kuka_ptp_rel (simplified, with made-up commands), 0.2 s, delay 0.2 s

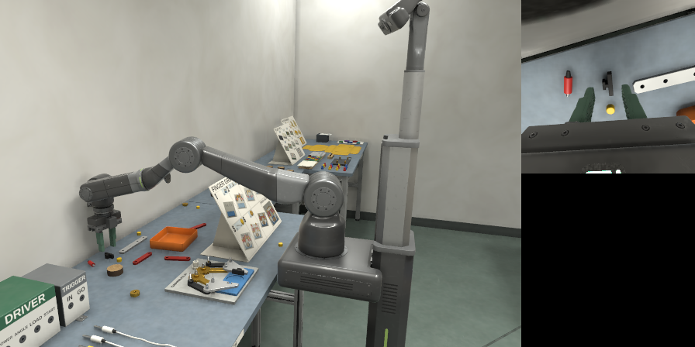R joints -11 82 22 0 77 22, 817 85 48, 0 0 -100, -18 -98 0, 39. Torso joints 534. Base. Camera -123 1157 644, 31 -92 -24, -95 -32 0

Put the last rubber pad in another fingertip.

PTP_REL {A1 -0.07, A2 0.76, A3 -0.22, A4 0.00, A5 -0.52, A6 0.07}
